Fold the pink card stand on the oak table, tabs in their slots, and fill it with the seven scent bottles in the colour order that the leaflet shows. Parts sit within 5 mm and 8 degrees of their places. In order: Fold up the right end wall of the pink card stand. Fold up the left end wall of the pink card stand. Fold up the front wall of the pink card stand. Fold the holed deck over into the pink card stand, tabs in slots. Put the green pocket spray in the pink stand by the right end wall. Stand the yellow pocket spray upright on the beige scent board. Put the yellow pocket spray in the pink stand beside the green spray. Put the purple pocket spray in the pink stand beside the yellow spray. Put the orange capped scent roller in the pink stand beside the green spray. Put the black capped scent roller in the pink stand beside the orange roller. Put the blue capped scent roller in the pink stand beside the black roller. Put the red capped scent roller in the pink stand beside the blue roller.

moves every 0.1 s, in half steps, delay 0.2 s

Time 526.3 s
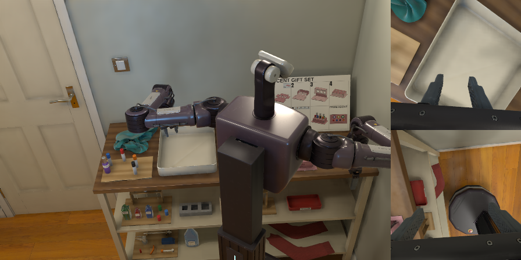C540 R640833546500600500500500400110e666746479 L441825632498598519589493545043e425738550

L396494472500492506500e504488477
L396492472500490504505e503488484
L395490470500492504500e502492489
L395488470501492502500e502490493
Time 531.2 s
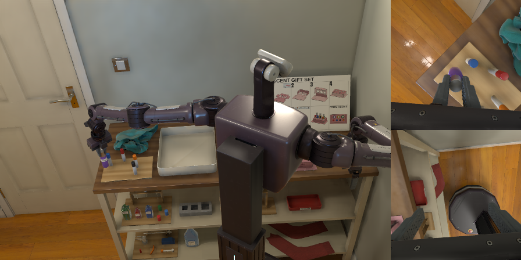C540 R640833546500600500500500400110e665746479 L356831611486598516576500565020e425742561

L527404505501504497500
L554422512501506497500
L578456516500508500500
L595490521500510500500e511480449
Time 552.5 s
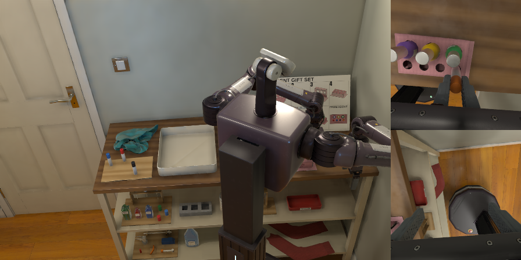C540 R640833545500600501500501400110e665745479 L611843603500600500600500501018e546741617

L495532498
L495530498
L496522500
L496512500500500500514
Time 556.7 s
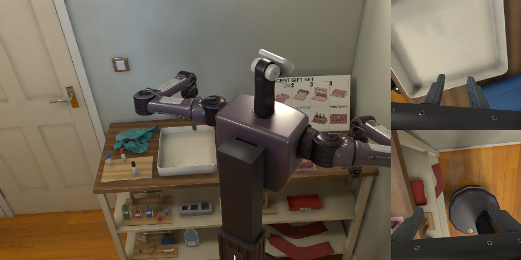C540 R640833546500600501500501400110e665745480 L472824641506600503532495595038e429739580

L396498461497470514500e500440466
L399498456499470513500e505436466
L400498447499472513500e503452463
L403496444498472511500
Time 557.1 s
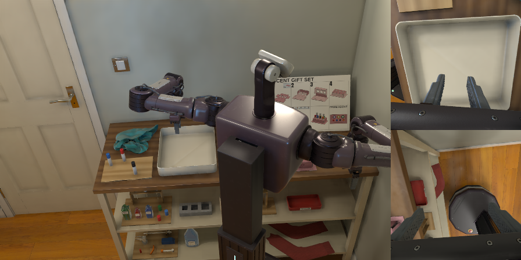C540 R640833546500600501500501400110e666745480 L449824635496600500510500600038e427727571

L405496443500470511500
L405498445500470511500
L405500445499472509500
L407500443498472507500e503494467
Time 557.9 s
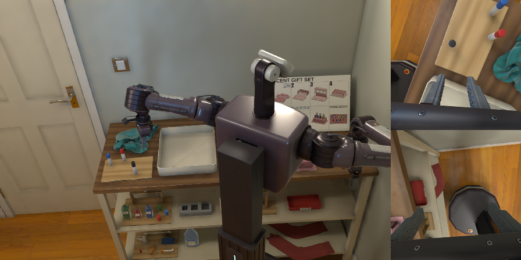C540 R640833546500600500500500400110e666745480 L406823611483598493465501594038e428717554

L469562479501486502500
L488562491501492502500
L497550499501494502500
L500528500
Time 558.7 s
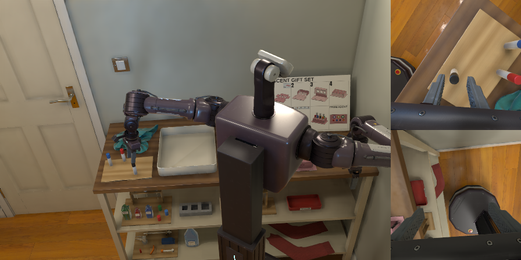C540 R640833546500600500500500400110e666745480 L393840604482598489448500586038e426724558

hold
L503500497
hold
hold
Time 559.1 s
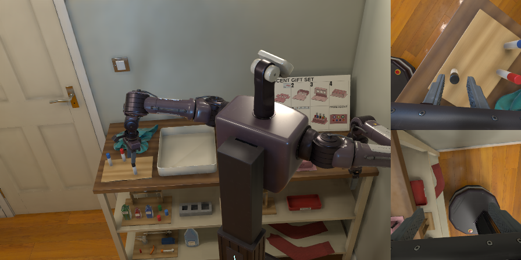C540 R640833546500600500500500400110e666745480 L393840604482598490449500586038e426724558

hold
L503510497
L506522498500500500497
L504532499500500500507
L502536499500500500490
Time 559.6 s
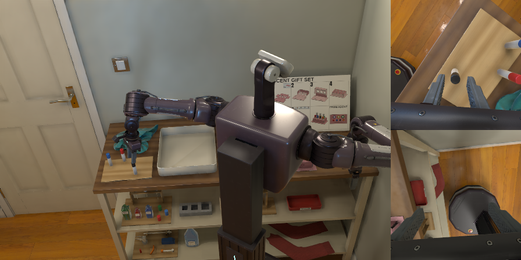C540 R640833546500600501500501400110e666745480 L393841603482598490448500586038e426725558

L501530497
L501520497
L500510496500500500496
hold
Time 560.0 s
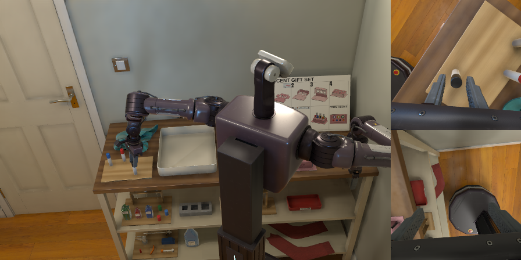C540 R640833546500600500500500400110e666745480 L394848604482598489448500586035e426728561

hold
L501498497500500500484
hold
hold
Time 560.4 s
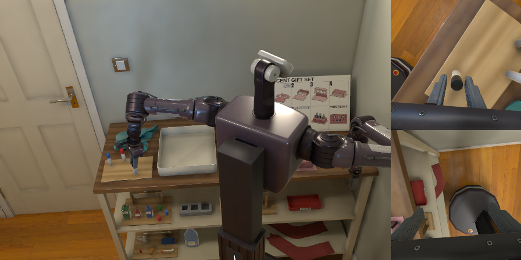C540 R640833546500600501500501400110e666745480 L394850603482598489448500586031e426729562

hold
hold
hold
hold
hold
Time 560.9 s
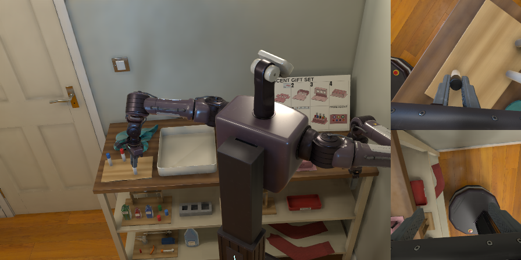C540 R640833546500600500500500400110e666745480 L394850603482598489448500586018e426729562

L499472498500504500492e500490483
L503442501502508499500
L519422506500512500500
L541418513500520500500
L567440525500528500500
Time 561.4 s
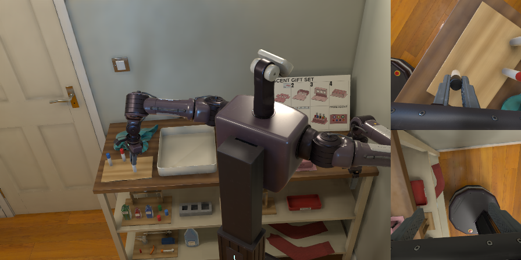C540 R640833546500600500500500400110e666745480 L394844604482598490451500587018e426726558

L585468535500532500500e504486499
L593488545499532498500e499500515
L594494548499532498500e500506528
L596496548501532497500e500508534
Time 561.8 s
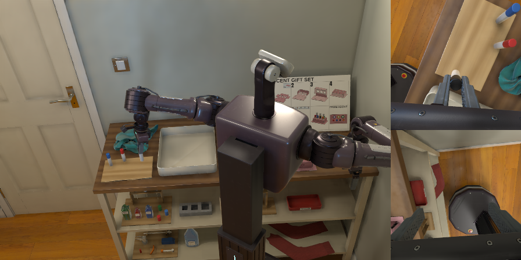C540 R640833545500600500500500400110e666745480 L407831609480598494469500595018e428719555

L598494547500532496500e499512539
L600494546502532493500e499516543
L602498546501534491500e499518545
L604498540503534490500e502520546
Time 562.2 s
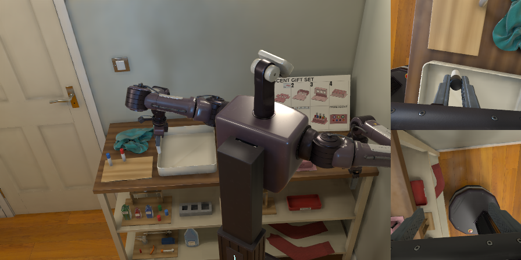C540 R640833546500600500500500400110e666745480 L428830621481598498493500600018e427720562

L607498535503532490500e504522545
L607496529503532490500
L608496522503534490500
L609494513505534490500
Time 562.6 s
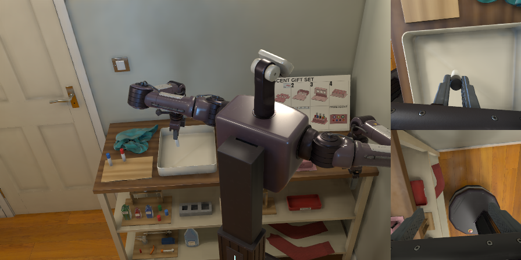C540 R640833546500600500500500400110e666745480 L452829630488599504518498598018e428725572

L608496505507534489500
L607496497507532489500
L605494491505532492500
L606494482506532493500
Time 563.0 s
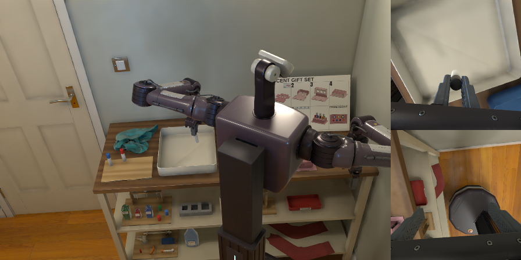C540 R640833546500600500500500400110e666745480 L476829634497600509543493590018e430729581

L606496476507530495500
L606498470506530498500
L603502462506530500500
L599502457506528500500
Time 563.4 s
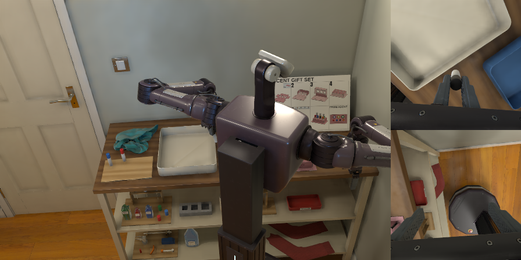C540 R640833546500600500500500400110e666745480 L499828631504599514563487577018e434734592

L597502451505526502500e571548583
L593502447504526505500e592550588
L592502443504524505500e610542585
L591502439505524507500e634516585
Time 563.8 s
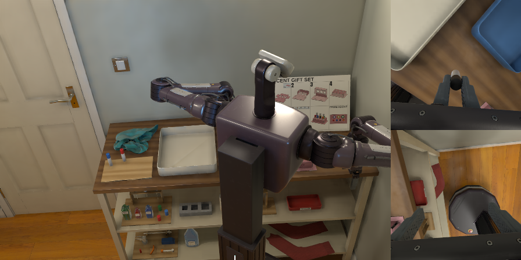C540 R640833546500600500500500400110e666745480 L522829622507598517578484561018e446743609

L589502435505526507500e656486577
L587504442505526509500e668470562
L589504446503524509500e676460538
L591502452502524510500e670450516
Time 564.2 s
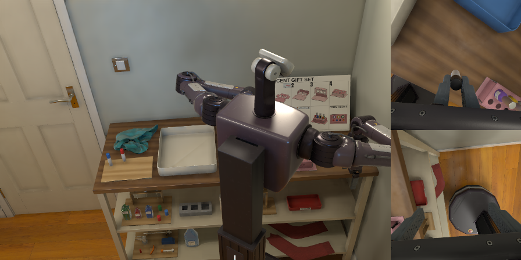C540 R640833546500600501500501400110e666745480 L542830609506598519589486544018e474747627

L592502460501526508500e655442492
L597502469501524508500e642438474
L601502478501522508500e630440459
L604502492500522506500e612446450
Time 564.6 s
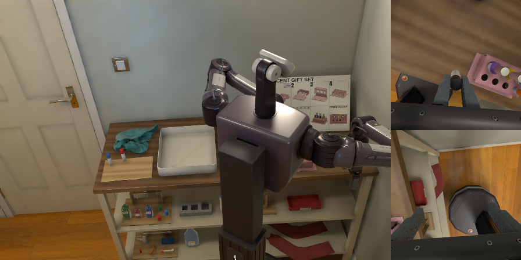C540 R640833545500600500500500400110e666745479 L562831600502598520596493526018e511736631

L605504506500520504500e586472456
L598512517499518503500e567502463
L587520523498514501500e553520470
L566524523500510500500e537532480
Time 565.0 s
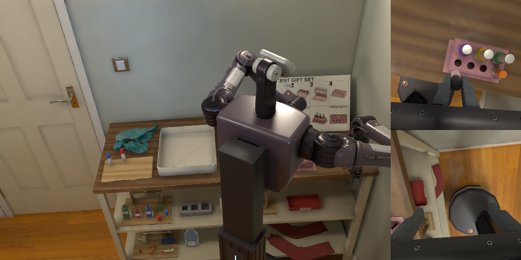C540 R640833545500600501500501400110e666745479 L586832598499598521599499510018e536726621

L543526518502508499500e525534487
L521516510
L503504503
hold
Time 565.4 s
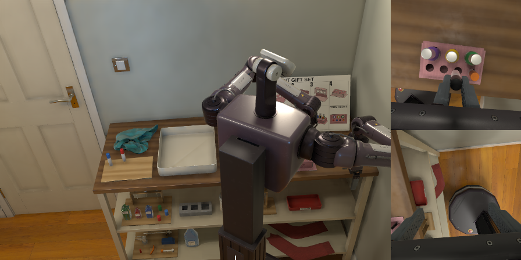C540 R640833545500600501500501400110e666745480 L602837603499598521600501502018e545731616

hold
hold
hold
L496500500
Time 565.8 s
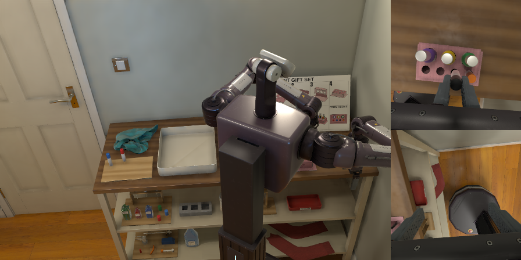C540 R640833545500600501500501400110e666745479 L602838603500598521600500501018e546732616

hold
L494498500
L496498500
hold
hold
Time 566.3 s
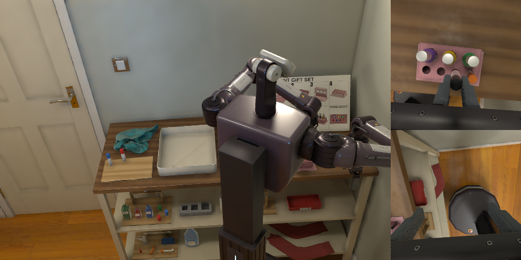C540 R640833545500600501500501400110e666745479 L602838603500598521600500501018e545732616

L497502497
L497506497
L497510499
L497510499
L496512500
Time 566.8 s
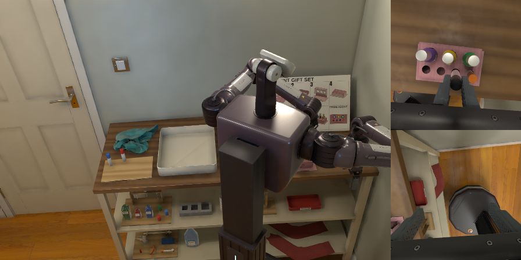C540 R640833545500600501500501400110e666745479 L602839603500598521600500501018e546732616

L496514500
L497510499
hold
hold
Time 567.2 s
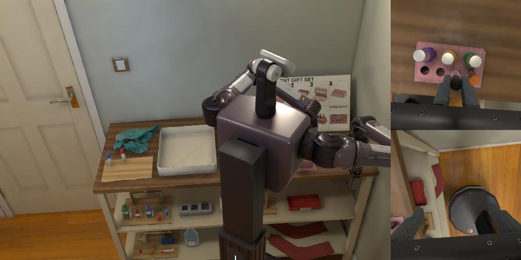C540 R640833545500600501500501400110e666745479 L602842603500598521600500501018e546734616

hold
L496512500
L496526500
L497532499
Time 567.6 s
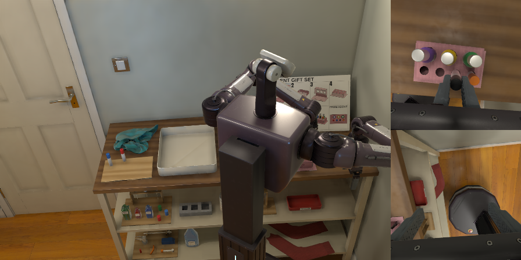C540 R640833545500600501500501400110e666745479 L602843603500598521600500501018e546735616

L499530496
L499522498
L497512499500500500515
L497504499499500498507
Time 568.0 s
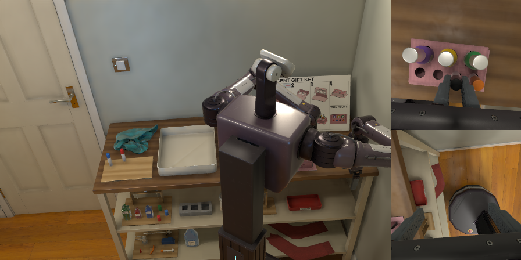C540 R640833545500600501500501400110e666745479 L602850603499598521600500501018e548739615

hold
L498498501500500500500
L496498501
hold
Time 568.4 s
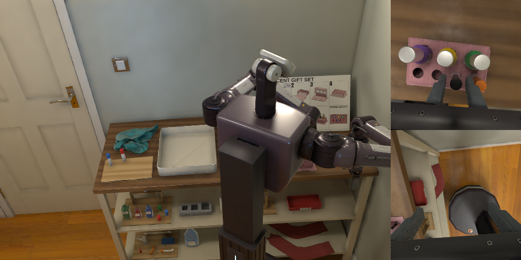C540 R640833545500600501500501400110e666745479 L602851603500598521600500501033e548740615

hold
L497498499
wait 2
L498470501500498500503
L492442501500494500507
L469428507500486500500e473454519
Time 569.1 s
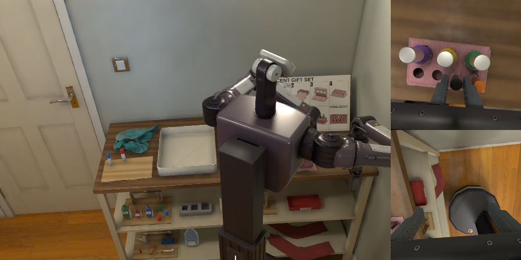C540 R640833545500600501500501400110e666745479 L602851603500598521600500501025e548740615

L441432513500480500508e453454530
L417454522499478498500e433468539
L396482530499476498500e420484542
L390494532499476498500e410492539
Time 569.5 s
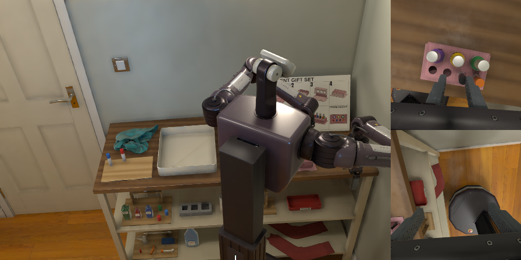C540 R640833545500600501500501400110e666745479 L596837604498598521599500511033e541731619

L391494527499476496500e402492536
L391494527500476494504e393492529
L391494529500476494500
L392496531497476492500
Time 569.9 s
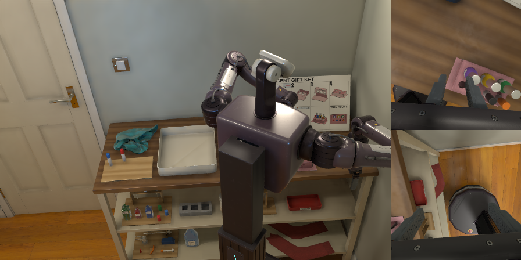C540 R640833546500600501500501400110e666745479 L573834611497598520596497529033e521728628

L395494532498478490500
L394496530498478490500
L394496530497476491500e341530462
L393494529497476491500
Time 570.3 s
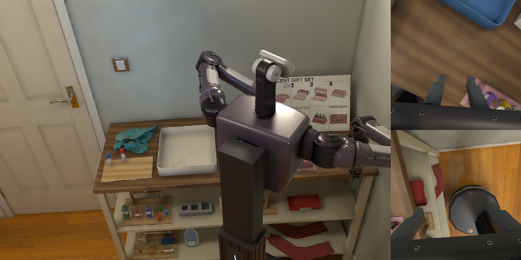C540 R640833545500600501500501400110e666745479 L550833618500598519589491545037e491728630

L393492527497476492500
L394490526497476492500
L394490526495476493500
L393492522496476495500e411538390
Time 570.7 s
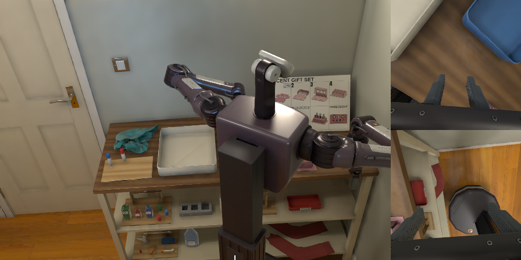C540 R640833546500600501500501400110e666746479 L526832624504599516578487561037e456735617

L394494518496476500500e434518401
L391494517496476501500e452504411
L395496517496476501504e464490424
Re500506500 L389496511495476504500e475474437
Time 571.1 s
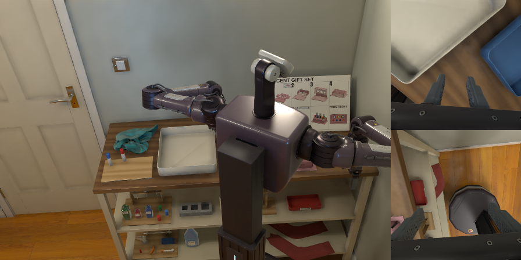C540 R640833546500600501500501400110e666745479 L506830629506599514567486573037e434744592

L388494507496476506500e481466447
L386494503496478508500e488470451
L388494503497478510497e493468462
L386496502497476510500e495472468
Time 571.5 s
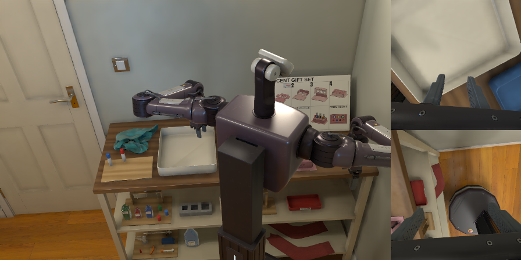C540 R640833546500600501500501400110e665746479 L482829632502599511553490584038e427739576

L383496500498476511500e496482472
L386496497498476511500e498488477
L389498494498476511500e499492479
L390496489498476511500e499492479
